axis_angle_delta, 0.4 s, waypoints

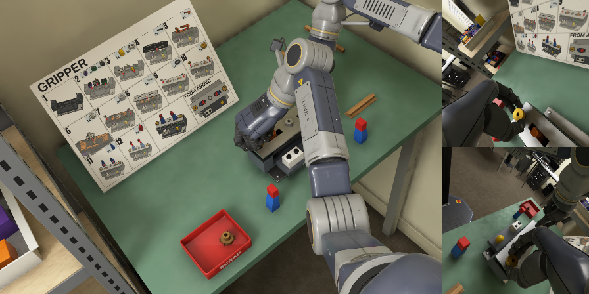R 572 -154 114, 0 0 -100, -33 94 0, 18, tips 15 30 124, 24 62 125, 6 62 125, -10 40 61, -21 40 55. L 572 27 114, 0 0 -100, -37 -93 0, 18, tips 15 -28 124, 24 -61 125, 6 -61 125, -10 -40 61, -21 -40 56. Base. Camera 37 369 940, 55 -26 -79, -60 -79 -16

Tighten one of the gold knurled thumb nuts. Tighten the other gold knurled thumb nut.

right position: -0.1 -0.1 -0.1; rotation: -0.01 -0.01 -1.00 28.2; gripper: 0.3; thumb: 0.1 1.5 -0.4; index: -0.2 -0.8 -0.3; middle: 0.0 -0.7 -0.3; ring: 0.0 0.1 -0.3; little: 0.0 0.1 -0.2
left position: 0.0 0.0 0.0; rotation: -0.01 0.01 -1.00 28.7; gripper: 0.3; thumb: 0.1 -1.6 -0.4; index: -0.2 0.9 -0.3; middle: 0.0 0.8 -0.3; ring: 0.0 -0.1 -0.5; little: 0.0 -0.1 -0.3
base: 0.0 0.0 0.0
